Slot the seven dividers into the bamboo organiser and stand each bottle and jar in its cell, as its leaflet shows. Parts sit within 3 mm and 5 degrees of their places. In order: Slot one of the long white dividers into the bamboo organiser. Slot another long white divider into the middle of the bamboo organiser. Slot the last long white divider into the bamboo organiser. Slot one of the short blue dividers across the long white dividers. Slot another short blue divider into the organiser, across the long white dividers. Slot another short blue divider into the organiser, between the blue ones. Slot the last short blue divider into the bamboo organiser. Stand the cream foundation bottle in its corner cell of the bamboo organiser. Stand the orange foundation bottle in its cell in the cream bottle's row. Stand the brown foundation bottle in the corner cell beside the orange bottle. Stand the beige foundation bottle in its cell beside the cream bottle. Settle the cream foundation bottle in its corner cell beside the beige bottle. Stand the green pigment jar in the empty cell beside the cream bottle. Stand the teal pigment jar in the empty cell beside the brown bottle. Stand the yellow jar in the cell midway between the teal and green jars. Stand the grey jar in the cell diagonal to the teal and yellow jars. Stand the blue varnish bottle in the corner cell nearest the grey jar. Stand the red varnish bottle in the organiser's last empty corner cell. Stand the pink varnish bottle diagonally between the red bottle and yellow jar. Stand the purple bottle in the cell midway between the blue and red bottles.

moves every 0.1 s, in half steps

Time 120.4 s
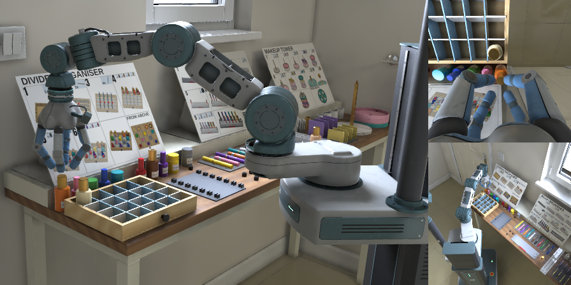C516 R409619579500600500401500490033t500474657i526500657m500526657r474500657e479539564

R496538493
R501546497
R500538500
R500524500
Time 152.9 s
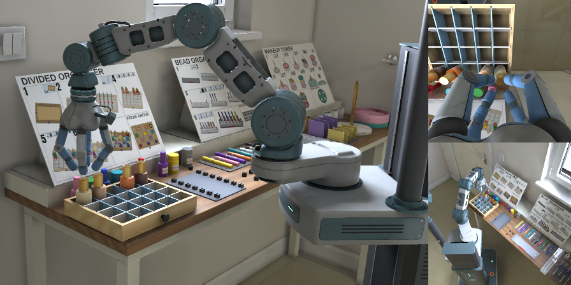C516 R425616570500600500401500490032t500475657i526500658m500526657r474500658e491528555

R495506496
hold
hold
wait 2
R500510504t500497500i502500499m500502500r498500499
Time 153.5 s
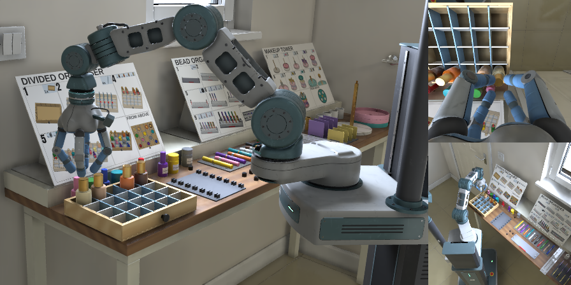C516 R424617570500600500401500490032t500475657i526500658m500526657r474500658e491528555

R501520506r498500499
R500534504i502500500r498500500
R501542502
R500536500
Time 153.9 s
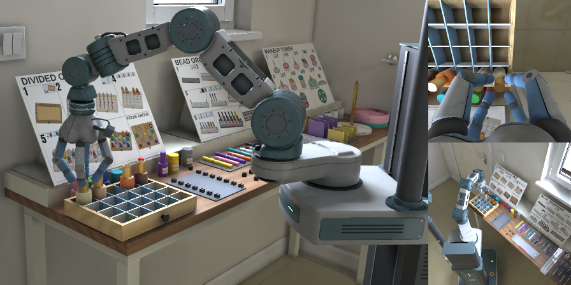C516 R424624570500600500401500490037t500472657i528500658m500528657r472500657e489530556

R500522500
R500508500
R500502500
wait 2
Rt500504500i494500500m500495500r505500500
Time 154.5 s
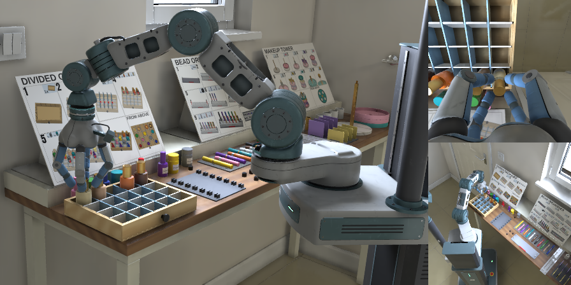C516 R424626570500600500401500490037t500472657i528500658m500528657r472500657e488531556

hold
Rt500504500i494500500r505500500
Rt500504500i494500500m500495500r505500500
Rt500504500i494500500m500495500r505500500
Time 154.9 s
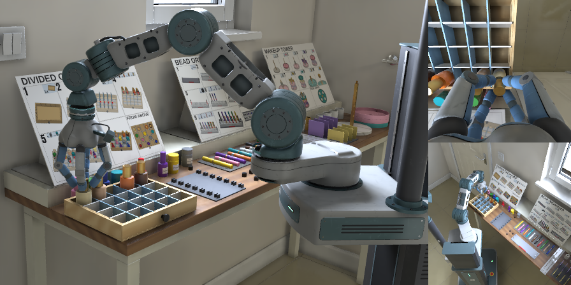C516 R424626570500600500401500490026t500477657i521500658m500522657r478500658e488531556

Rt500504500i494500500m500495500r505500500
Rt500504500i499500499m500495500r501500500
Rt500504500m500500499
Rt500502499i492500497m500495498r506500497
Rt500506497i485500494m500488494r514500494
R500498500t500510494i479500490m500481490r520500490
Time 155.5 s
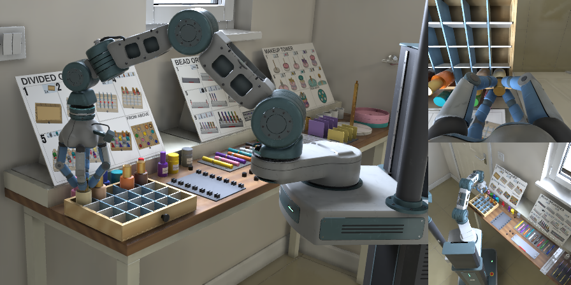C516 R424626570500600500401500490020t500480657i518500658m500519657r480500658e488531556

R500494500m500481490r520500490
R500492500
R501492497
R502494495
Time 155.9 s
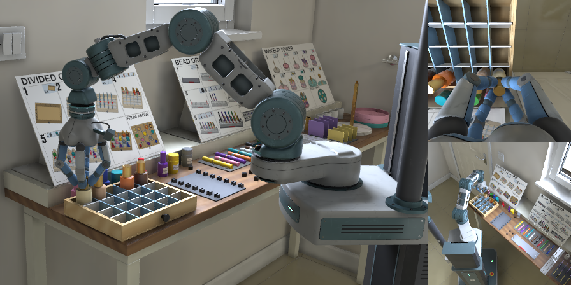C516 R424625570500600500401500490018t500481656i518500658m500518657r481500657e489531556

hold
hold
hold
R499500498
R498500496
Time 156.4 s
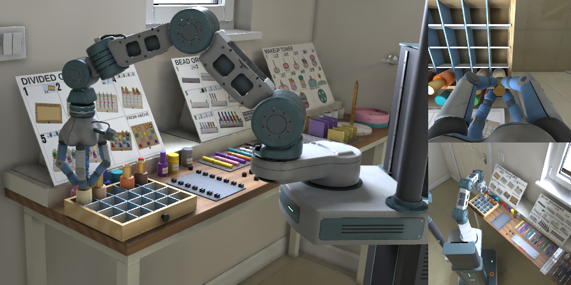C516 R424625570500600500401500490018t500481656i518500658m500518657r481500657e489530556

R499502498
R500506500
R502508499
R500508500
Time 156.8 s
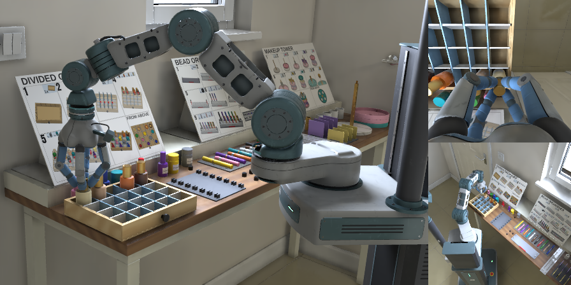C516 R424626569500600500401500490018t500481656i518500658m500518657r481500657e489531556

R500504500
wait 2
Rt500505498i490500496m500491496r510500496
Rt500501500i501500500m500501500r500500501
Rt500498500i502500500m500502500r498500500
Rt500496500i504500500m500504500r496500500
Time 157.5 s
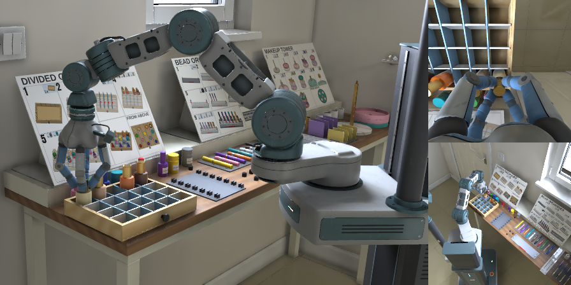C516 R424626569500600500401500490022t500480657i520500658m500520657r479500658e488531556

Rt500496499i504500499m500504499r496500499
Rt500497500m500503500
Rt500499500i505500500m500503500r497500500
Rt500499501i503500500
R500496500r499500500
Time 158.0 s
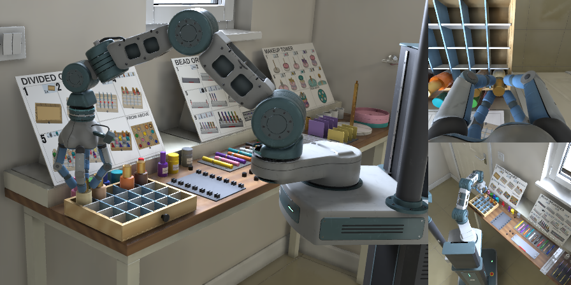C516 R424626569500600500401500490029t500476657i525500658m500524657r475500658e488531556

R500490500t500499501
R500482500
R500474500
R500474500
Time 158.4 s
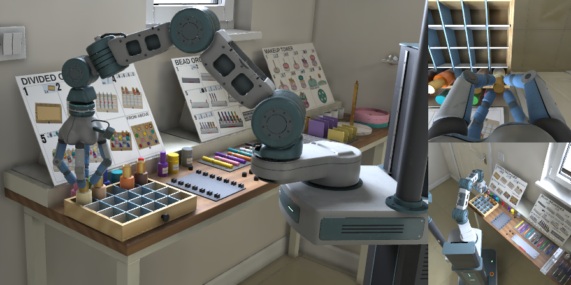C516 R424623569500600500401500490031t500475658i525500658m500525657r475500658e489530555

R500480500
R500490500
R500496500
hold
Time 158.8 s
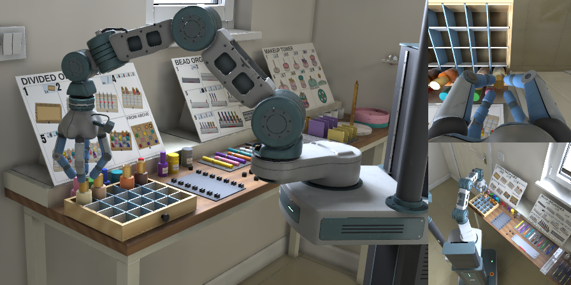C516 R424620569500600500401500490031t500475658i525500658m500525657r475500658e490529555

hold
R500494509t500493500i506500500m500507500r494500500
R501488520
R502488542
R501490563t500498500
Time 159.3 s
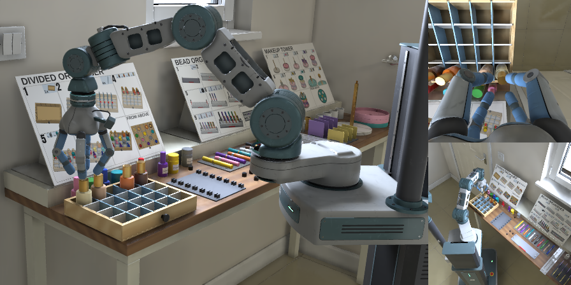C516 R424618574500600500401500490043t500469658i530500658m500531657r470500658e490528558

R501492579
R500496581
R502498572
R500500556
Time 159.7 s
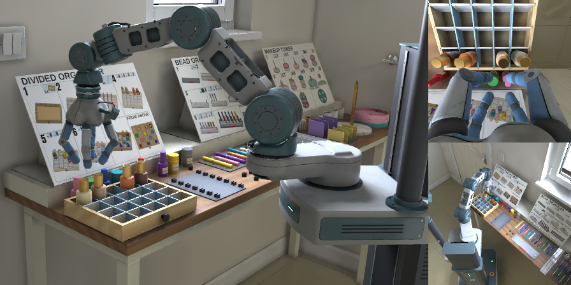C516 R424617590500600500401500490045t500468658i531500658m500532657r469500658e489530567

R500500538e494510519
R501500522e497510506
R500500509e498506501
hold
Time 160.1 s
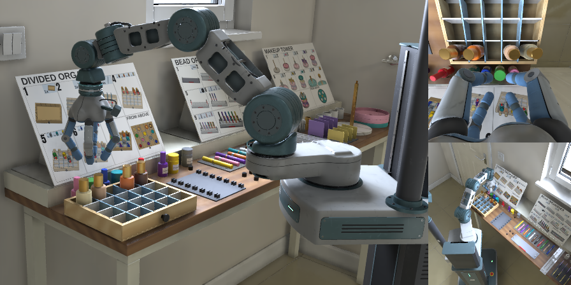C516 R424617596500600500401500490045t500468658i531500658m500532657r469500658e488531570

R500500500
hold
hold
R500510500t500498500i502500500m500502500r498500500
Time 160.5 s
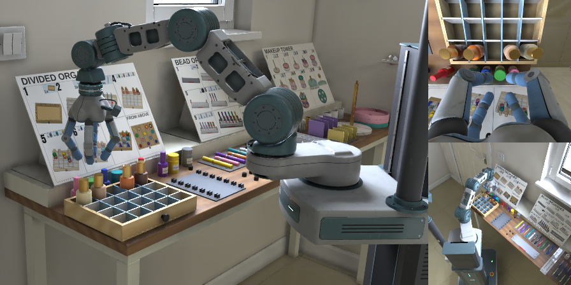C516 R424617596500600500401500490045t500468658i531500658m500532657r469500658e488531570

R500522500
R499542498r498500500
R499556498
R501558497
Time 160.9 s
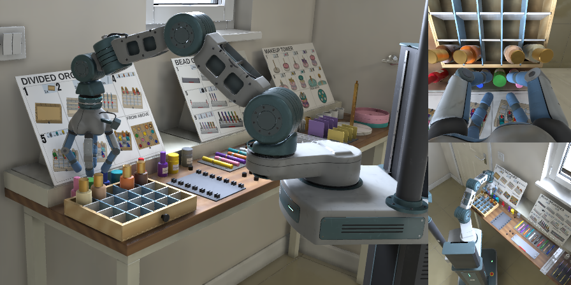C516 R424627595500600500401500490048t500466658i533500658m500534657r467500658e486534570

R501550497
R502536499
R500522500
hold
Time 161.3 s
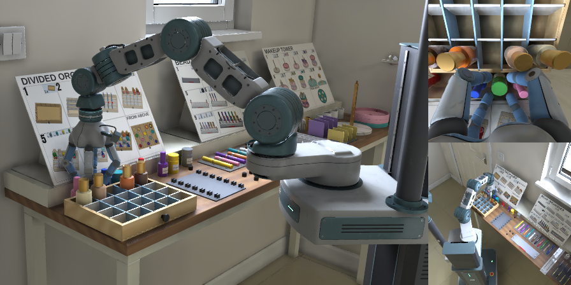C516 R424634595500600500401500490048t500466658i533500658m500534657r467500658e484537571

R500502500
hold
hold
Rt500506500i494500500m500495500r506500500
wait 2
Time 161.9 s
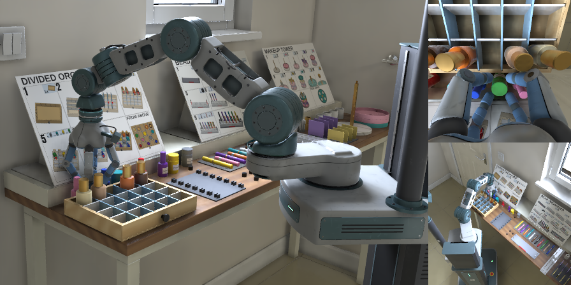C516 R424634595500600500401500490041t500470658i530500658m500531657r470500658e484537571

Rt500506500i494500500m500495500r506500500
Rt500506500i494500500m500495500r506500500
Rt500506500i494500500m500495500r506500500
Rt500501499i498500499m500499499r502500499
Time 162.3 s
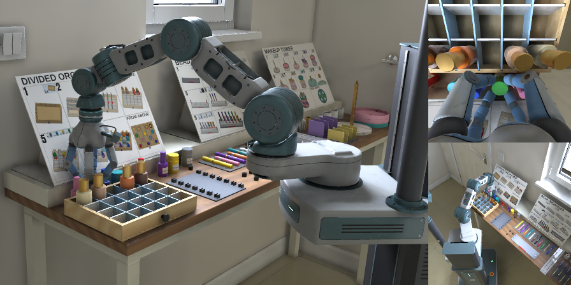C516 R424634595500600500401500490032t500476658i525500659m500527658r475500659e484537571

Rt500505497i491500496m500492497r509500496
Rt500509495i485500492m500485493r516500492
Rt500512494i480500490m500481491r520500490
hold
hold
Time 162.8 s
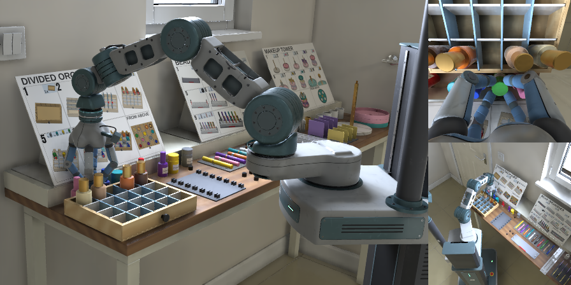C516 R424634595500600500401500490030t500477656i524500657m500526657r476500657e484537571

R500494500t500510496
R500484500
R500464500
R500440500
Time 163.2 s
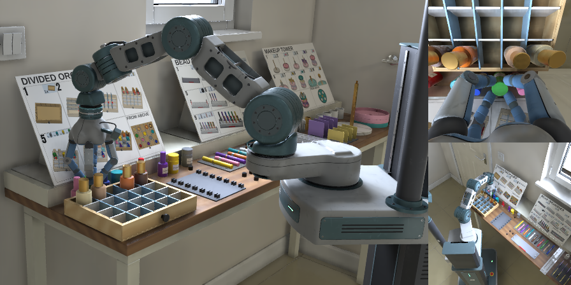C516 R424630595500600500401500490030t500477657i524500657m500526657r476500657e485535570

R500420500
R500408500
R501410497
R502420495
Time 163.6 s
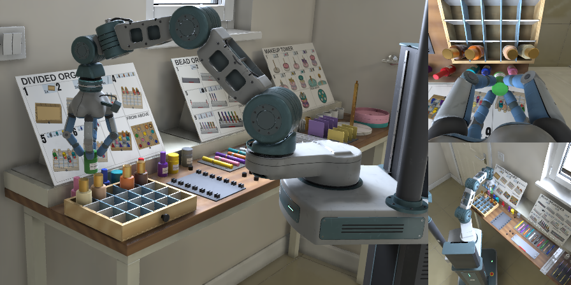C516 R424612595500600500401500490030t500477657i524500657m500526657r476500657e489529569

R507440478499504498500
R512464455500510500500
R520484431500516500500
R527494414500520500500
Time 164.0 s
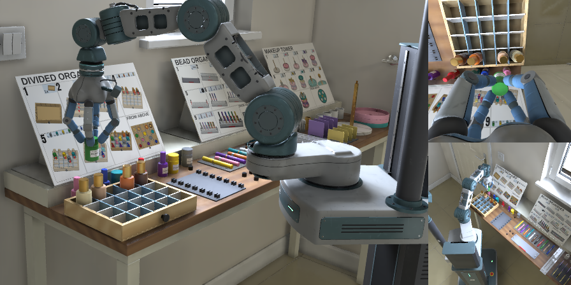C516 R427603586499600500400499497030t500477657i524500657m500526657r476500657e494524563

R528500408499520498500
R527504409499520498500
R523508420502516499500e526492446
R518510436500514500500e521496457
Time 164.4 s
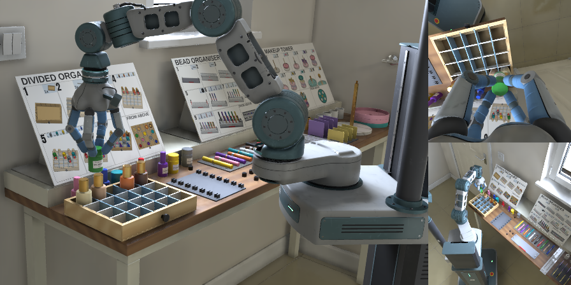C516 R433604568500600500401500511030t500477657i524500657m500526657r476500657e501520552

R514512454499510498500
R508514477
R503514492
R501506497
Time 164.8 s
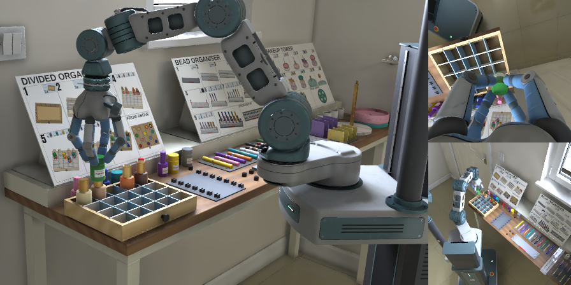C516 R435607561500600500401500515030t500477657i524500657m500526657r476500657e502520548

hold
hold
hold
hold
R500512500
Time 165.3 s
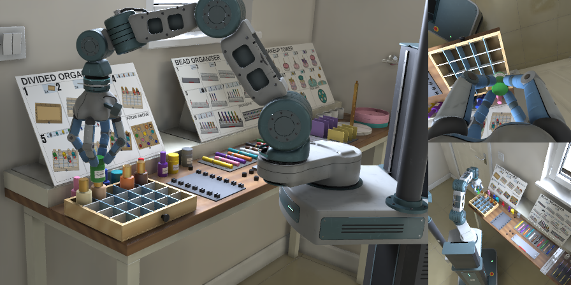C516 R435607561500600500401500515030t500477657i524500657m500526657r476500657e502520548

R500526500500502500500
R502550499
R503568501
R503572501
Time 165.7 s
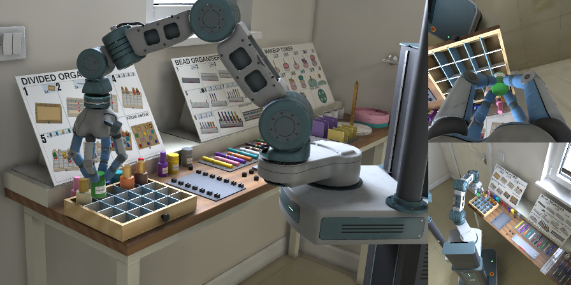C516 R435619561501600500401501516030t500477657i524500657m500526657r476500657e500523548

R500564500
R500556500
R500548500
R500536500i481501491m500481491r519501491
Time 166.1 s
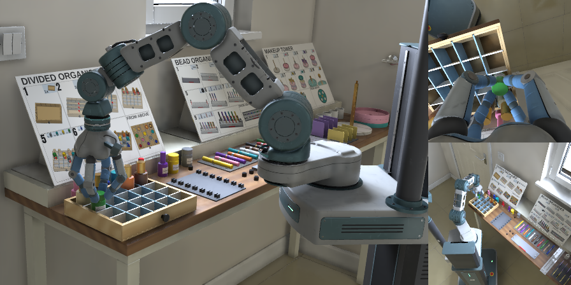C516 R435630561501600500401501516030t500477657i524500657m500526657r476500657e495527549

R500522500i481501491r519501491
Ri481501491r519501491
R500502500i481501491r519501491
Ri481501491r519501491
Rt500509496i481501491r519501491
Rt500507497i486501493m500486493r515501493
Rt500502499i495500498m500495498r505500498
Rt500499500i501500500m500501500r499500500
